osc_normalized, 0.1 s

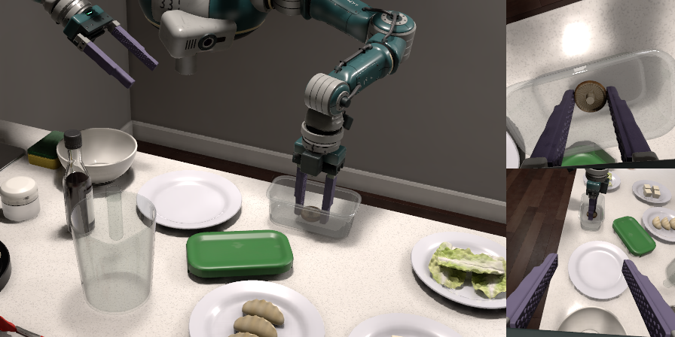R 330 13 228, 0 82 -57, 100 0 0, 80. L 333 351 25, 0 0 -100, 18 98 0, 39. Camera 1274 528 673, -82 -25 -51, -33 94 6

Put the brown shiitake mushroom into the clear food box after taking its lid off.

[0.000, 0.000, 0.000, 0.000, 0.000, 0.000, -1.00, 0.000, 0.000, 0.000, 0.000, 0.000, 0.000, 0.06]
